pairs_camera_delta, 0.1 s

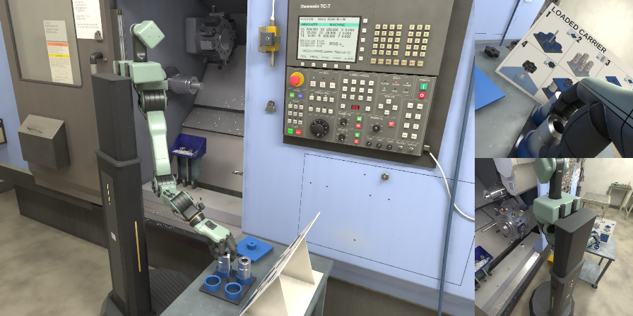R -52 378 1371, 18 95 25, 87 -4 -50, 40, tips 19 26 148, 31 85 150, 8 86 150, -14 52 67. Base. Camera 1688, 2 -94 -34

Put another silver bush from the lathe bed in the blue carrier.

position x=+1 y=+2 z=+1 rotation rx=+0.1 ry=+0.0 rz=+0.0 grip=-15 thumb thumb_x=+3 thumb_y=+25 thumb_z=-6 index index_x=-2 index_y=-13 index_z=-3 middle middle_x=+0 middle_y=-10 middle_z=-3 ring ring_x=+0 ring_y=+0 ring_z=+0 | base forward=+0 left=+0 turn_left=+0.0
